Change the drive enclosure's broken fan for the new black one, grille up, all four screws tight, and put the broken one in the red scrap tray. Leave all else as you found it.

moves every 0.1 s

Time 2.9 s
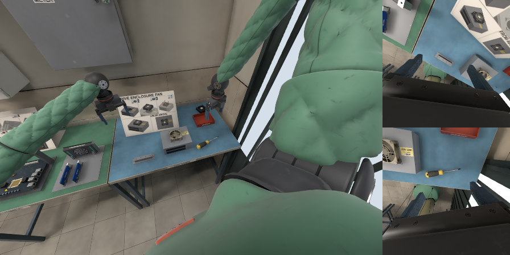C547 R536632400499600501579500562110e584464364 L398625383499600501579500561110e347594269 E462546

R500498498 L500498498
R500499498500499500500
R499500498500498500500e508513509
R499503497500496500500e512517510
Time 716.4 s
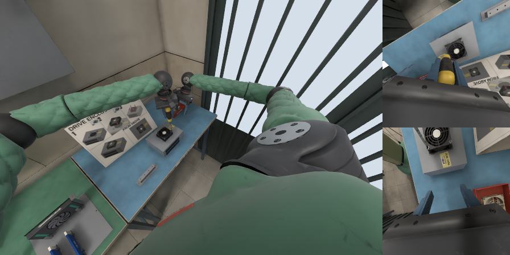C550 R484655412474590465419499558066e612600379 L469633379500600497404499474029e371572302 E462550

L498505497501508499500
L498505499500508499500
L500505499500507500500
L501505497501507501500
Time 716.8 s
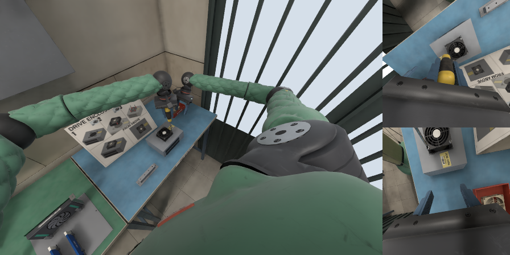C550 R484654412474590465419499558066e612600379 L469633379500600498401500483029e371572301 E462550

L500505498501508500500
L498505499500511499500
L498505499500515499500
L500505498501519500500
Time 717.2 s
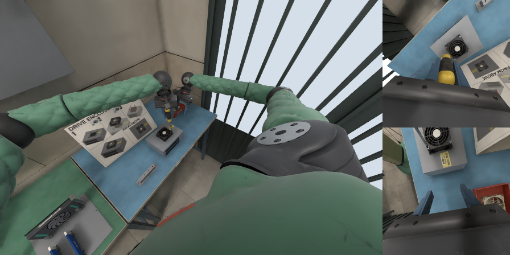C550 R484655412474590465419499558066e612600379 L469633379500600498400500498029e370571301 E462550

L500505498501520500500
L500505498501520500500
L500505499500520500500
L500505499500518500500
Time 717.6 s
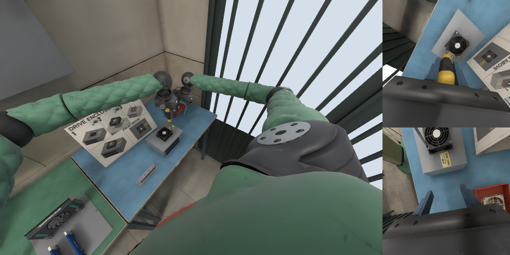C550 R484655412474590465419499558066e612600379 L469633379499600498403500526029e371570302 E462550

L500504498501513500500
L499504498501509499500
L499505499500508499500
L500505499500508500500
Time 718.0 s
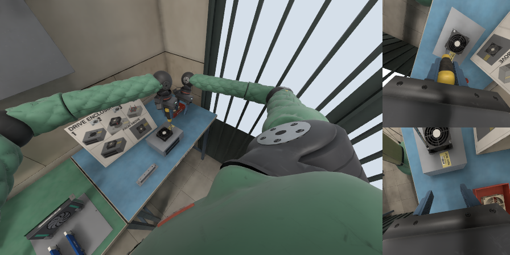C550 R484655412474590465419499558066e612600379 L469633380499600498408500539029e370570302 E462550

L500504498501508500500
L500504498501508500500
L499505498501508499500
L499505498501508499500
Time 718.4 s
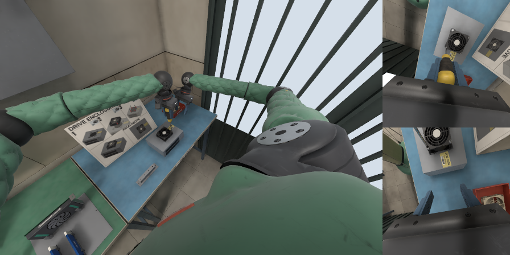C550 R484655412474590465419499558066e612600379 L469633379499600498412500548029e370569302 E462550

L499505498501508499500
L500505499500508500500
L500504499500508500500
L500505498501508500500
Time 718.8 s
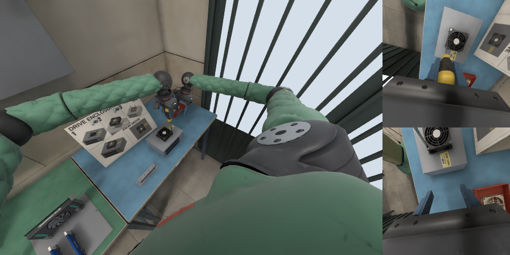C550 R484655412474590465419499558066e612600379 L469633380499600498417500556029e371569302 E462550

L500505498501508500500
L500505498501508500500
L499504498501508499500
L499505498501508499500
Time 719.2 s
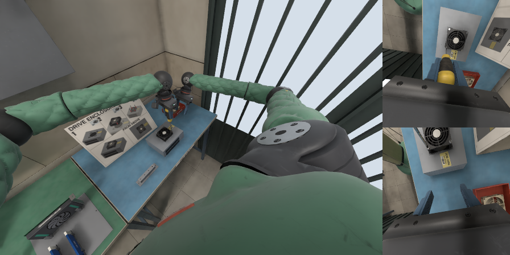C550 R484655412474590465419499558066e612600379 L469633380499600499423500564029e370569302 E462550

L501505499500508500500
L500505499500506500500
L500505499
hold
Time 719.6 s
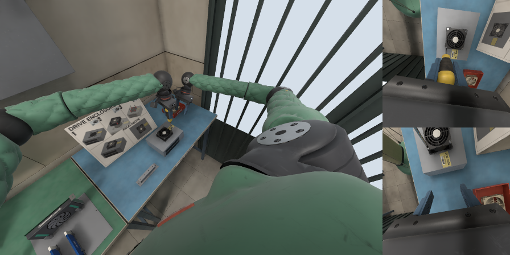C550 R484655412474590465419499558066e612600379 L469633380499600498427501568029e371569302 E462550

hold
hold
L500500497501499500500
L501502498501497500500
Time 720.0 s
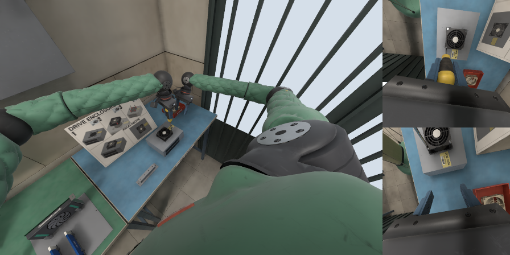C550 R484655412474590465419499558066e612600379 L469633380498600498427500568029e371568302 E462550

L501499498
L500496498
L499494498501500499500
L499493498501498499500
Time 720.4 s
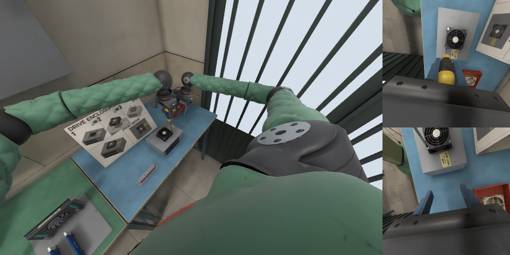C551 R484654412474590465419499558066e612599378 L469632379499600498426500567029e370568301 E462550

L500494497501489500500
L500496498500477500500
L500498498500463500500
L500499498500452500500e505510502
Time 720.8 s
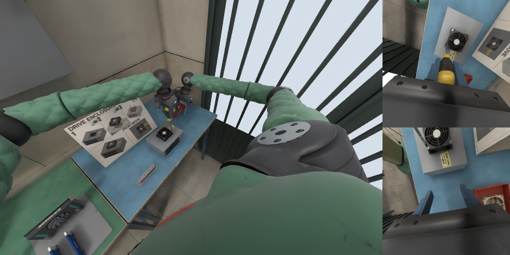C551 R484654412474590465419499558066e612599378 L469631379499600498408500540029e370570301 E462550

L499499498500447500500
L499499498500447500500
L500499498500446500500e506511502
L502498498500448501500
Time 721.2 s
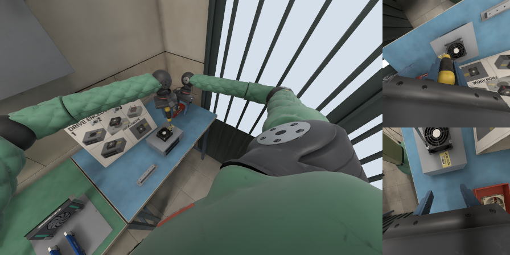C551 R484655412474590465419499558066e612599378 L469632378501600498407500462029e370574300 E462550

L501498498500457501500
L500499498500468500500
L500498499500484500500
L500498499500495500500
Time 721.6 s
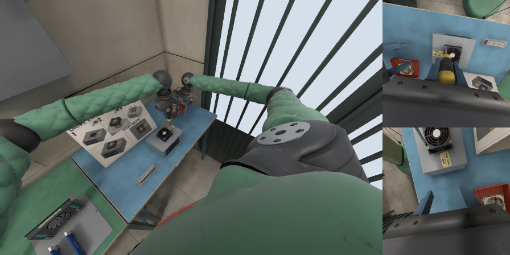C551 R484655412474590465419499558066e612600378 L470632379501600498435499424029e371577300 E462550

hold
hold
L500499498
L500502497
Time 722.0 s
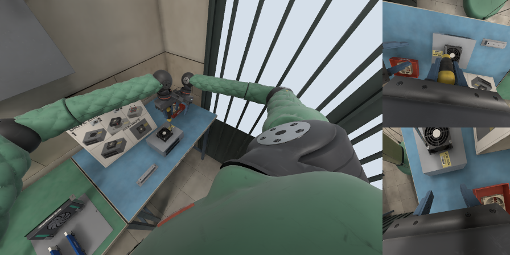C551 R484655412474590465419499558066e612600378 L470632379501600498436499424029e371577300 E462550

L501504497
L501506497
L500507498
L500508498
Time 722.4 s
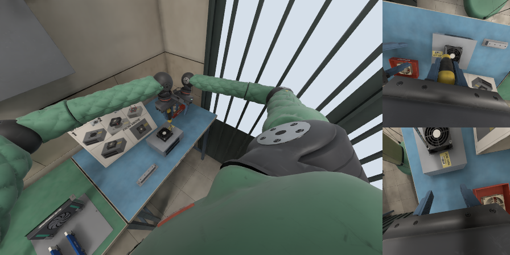C551 R484655412474590465419499558066e612600378 L470634379501600499436500424029e371578300 E462550

L500507498
L500506498
hold
L499505498499504499500
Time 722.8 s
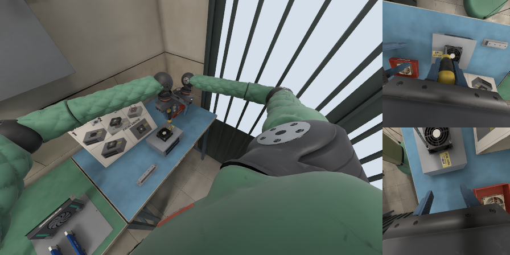C550 R484655412474590465419499558066e612600379 L470634379500600499435499424029e371578301 E462550

L499505498499508499500
L500505497500509500500
L500504497500509500500
L500504497500511500500
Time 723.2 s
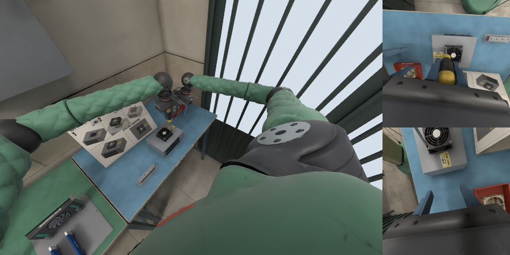C550 R484655412474590465419499558066e612600378 L470634379500600499426500432029e371577300 E462550

L500504498499511500500
L500505498499509500500
L500498499500499500500
hold
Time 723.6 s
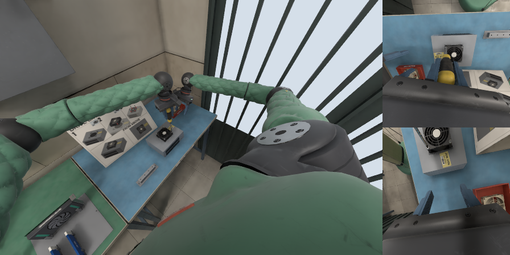C551 R484655412474590465419499558066e612600378 L470634379500600498424499435029e371577300 E462550

hold
hold
hold
L500497498
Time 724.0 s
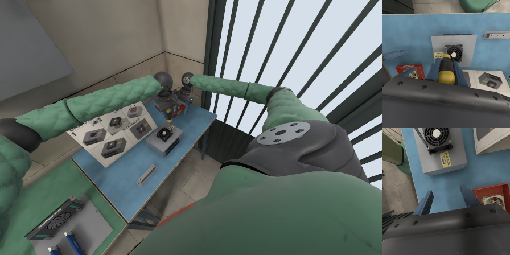C551 R484655412474590465419499558066e612600378 L470634378500600498424499435029e371577300 E462550

L500495497501499500500
L500490498
L500487499500499500500
L500489498500498500500
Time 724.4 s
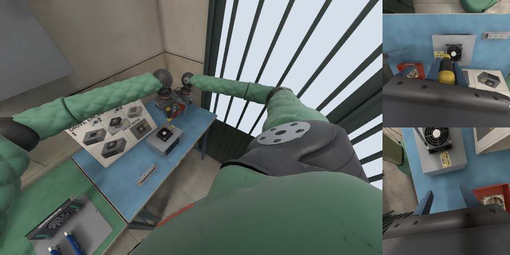C551 R484655412474590465419499558066e612600378 L470630378500600499425499434029e371575300 E462550

L499495497500497500500
L497496496500495499500
L497495495500492499500
L497493493501489499500
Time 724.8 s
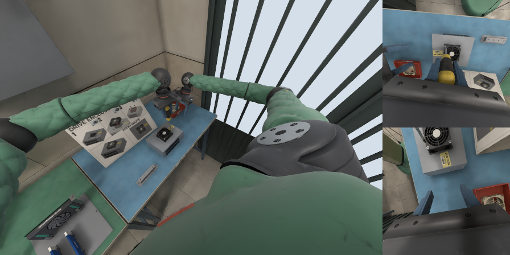C551 R484655412474590465419499558066e612600378 L469629377501600499431500427029e370576299 E462550

L497492492501487499500
L495491492500484499500
L494490491500481499500
L493489489501478498500
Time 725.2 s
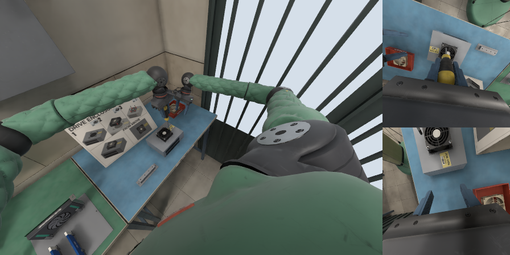C551 R484655412474590465419499558066e612600378 L467625374503600500452502412029e367576297 E462550

L493488489501476498500
L492487488501475498500e492502493
L492487488501475498500
L492487487501475498500
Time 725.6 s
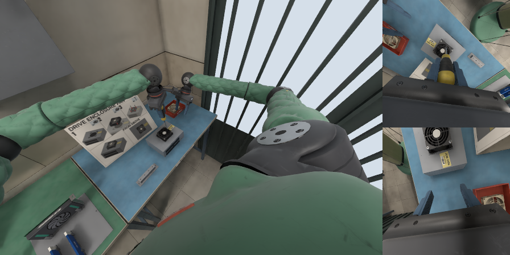C551 R484655412474590465419499558066e612600378 L464620370505600504488504401029e362577292 E462550

R500498498500500500494 L492486489500474498500
R500496498 L491486489500474497500
R500493497 L492487487501474497500
R499487496 L492487485501474496500
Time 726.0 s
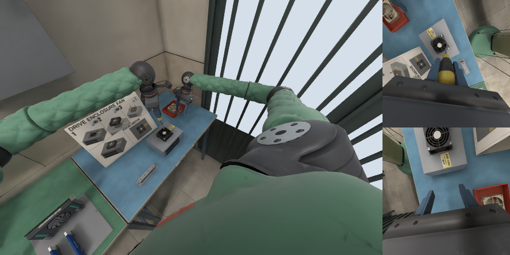C551 R484653411474590465419499558060e613599378 L461615366508599507526505404029e357578287 E462550

R499482494 L493487485501475495500
R499476493 L493488486500475493500
R498471491 L494488486501476492500
R498466489 L493489486501475491500e489511483
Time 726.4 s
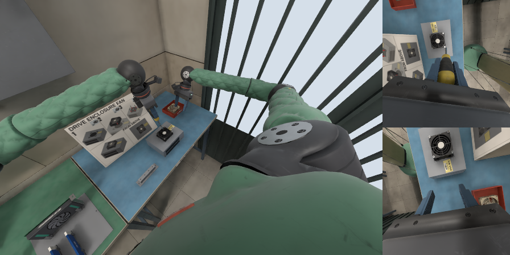C551 R483643409474590465419499558060e614596379 L458610360514598513560502420029e352582281 E462550

R498464489 L493489486501476491500
R498460489 L492488486501475490500
R498460489500500499500 L493488486501475490500
R498460489 L494488486501476491500
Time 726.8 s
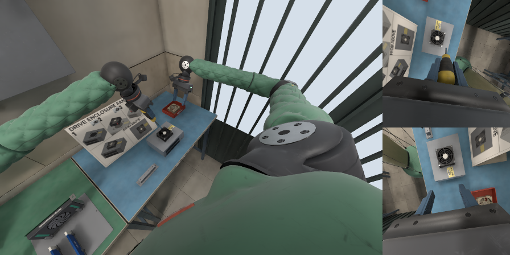C550 R483627405475591466419499558060e614592381 L455606356522595521584492447029e347587272 E462550

R498461489 L493488486501476491500
R499461488 L492488485502476491500
R498461488 L492489484502476490500
R498461488e490493508 L494488486501477490500
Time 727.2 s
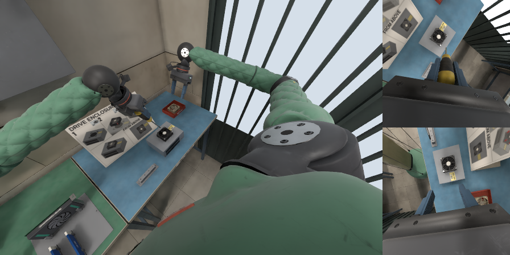C550 R482611401475590466419499558060e613588383 L452602350526591532596480479029e343592264 E462550

R497462488 L495489487501478488500
R495464486 L496489490501479485500
R493469482 L499490490502481483500
R491473479 L500490490503482482500
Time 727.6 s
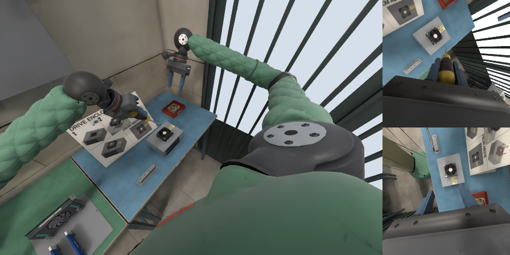C550 R480597395475590466419499558060e610585385 L451597346534584543591459508029e341601255 E462550

R490477475 L500489492503483481500
R488480471 L499490492503484480500
R486483467 L499490493503484480500
R485484466 L501489493503484481500
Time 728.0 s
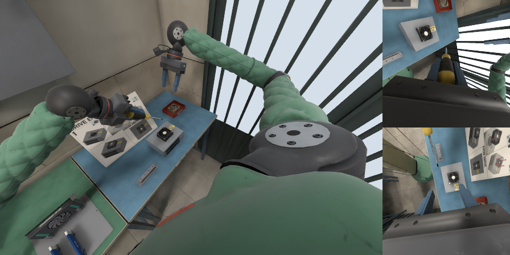C550 R474589383475591466419499558060e605585388 L450593344545570556570434526029e341613243 E462550

R485484466 L501489494503484481500
R486485466 L502492499503486482500
R486485467 L506493504503488484500
R486486469 L510493509502490486500
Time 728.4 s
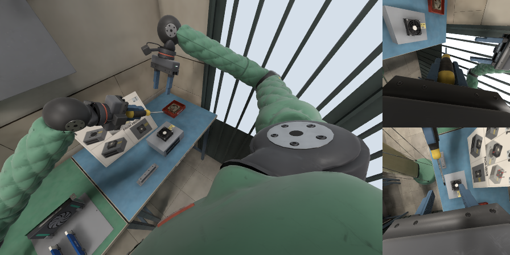C550 R469583369475591466419499558060e596586392 L452590345549556567546418535029e347626237 E462550

R487488473e476501508 L510495512502492487500
R490490477 L511496515501494489500
R492491481 L511497514501496492500
R494494486 L509497509501497494500
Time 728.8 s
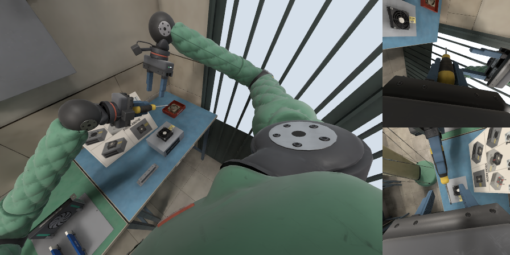C550 R464580361475590466419499558060e589586395 L457589352551548572530412537029e355634240 E462550

R496496492 L505497505
R498497495 L503498500501499499500
hold
L500498498
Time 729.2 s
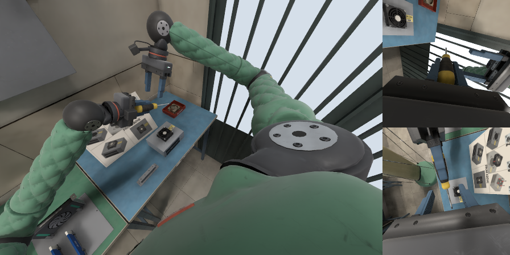C550 R464580360475590466419499558060e587587395 L458589353550546573528411537029e357637241 E462550

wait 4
R500499498
hold
hold
hold
